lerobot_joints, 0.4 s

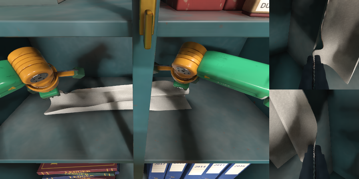R joints 116 26 -103 82 -109 81 -13, 545 -163 65, 65 -24 -72, 67 -25 69, 2. L joints 114 48 -96 97 -114 90 -14, 500 270 61, 58 34 -74, -64 -37 -67, 2. Torso joints 569. Head 0 38. Camera 141 1 351, 79 0 -61, 0 -100 0
{"right_j1.pos": 116.2, "right_j2.pos": 26.3, "right_j3.pos": -102.8, "right_j4.pos": 82.1, "right_j5.pos": -109.4, "right_j6.pos": 80.5, "right_j7.pos": -13.2, "right_grip.pos": 3, "left_j1.pos": 114.0, "left_j2.pos": 48.0, "left_j3.pos": -96.1, "left_j4.pos": 97.2, "left_j5.pos": -114.3, "left_j6.pos": 90.3, "left_j7.pos": -14.0, "left_grip.pos": 2, "t1.pos": 569.1, "pan.pos": 0.1, "tilt.pos": 37.7}

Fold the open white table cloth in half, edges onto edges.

{"right_j1.pos": 120.6, "right_j2.pos": 36.4, "right_j3.pos": -103.4, "right_j4.pos": 100.2, "right_j5.pos": -117.2, "right_j6.pos": 78.8, "right_j7.pos": -10.8, "right_grip.pos": 0, "left_j1.pos": 117.6, "left_j2.pos": 56.5, "left_j3.pos": -95.6, "left_j4.pos": 113.2, "left_j5.pos": -120.9, "left_j6.pos": 90.0, "left_j7.pos": -14.7, "left_grip.pos": 0, "t1.pos": 569.1, "pan.pos": 0.1, "tilt.pos": 37.7}
